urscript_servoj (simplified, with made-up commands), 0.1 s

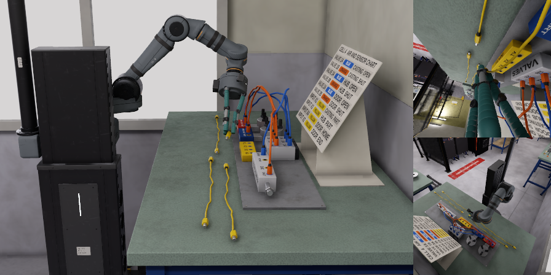R joints 60 30 34 90 -66 85 -151, -48 -500 954, -63 13 -77, 61 -52 -59, 18. Torso joints 683. Base. Camera -1739 -400 1444, 96 -1 -29, -2 -100 -1
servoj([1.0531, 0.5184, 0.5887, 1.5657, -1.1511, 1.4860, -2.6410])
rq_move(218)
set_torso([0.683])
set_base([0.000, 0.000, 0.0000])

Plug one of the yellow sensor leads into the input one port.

servoj([1.0722, 0.5441, 0.5315, 1.5484, -1.0364, 1.4644, -2.6268])
rq_move(255)
